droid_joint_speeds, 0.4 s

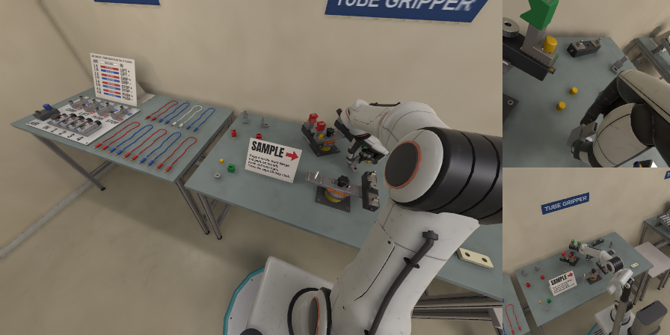R joints -4 21 96 -60 63 71, 690 -64 77, 0 0 -100, 49 -87 0, 11, tips 22 43 176, 22 89 178, 9 62 94, -14 58 83, -30 58 75. Torso joints 400. Base. Camera 14 186 643, 61 25 -76, 38 -93 0

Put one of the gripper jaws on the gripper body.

[0.22, -0.52, 0.31, 0.61, -0.65, -1.17, 1.00, 0.000, 0.000, 0.000, 0.000, 0.000, 0.000, 0.000, 0.003, -0.007, -0.003, 0.005, -0.005, -0.002, 0.003, -0.007, 0.000, 0.000, 0.000, 0.000]
